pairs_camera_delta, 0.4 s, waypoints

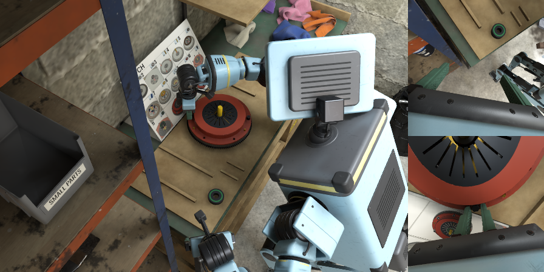R -59 -89 1482, 0 57 82, 5 82 -57, 21. L 11 305 1107, -9 11 99, 98 -16 11, 110. Base. Camera 1237, 0 -57 -82

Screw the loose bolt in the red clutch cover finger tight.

R: position x=+0 y=+2 z=-2 rotation rx=+0.0 ry=-13.7 rz=-19.8 | L: position x=+0 y=+0 z=+0
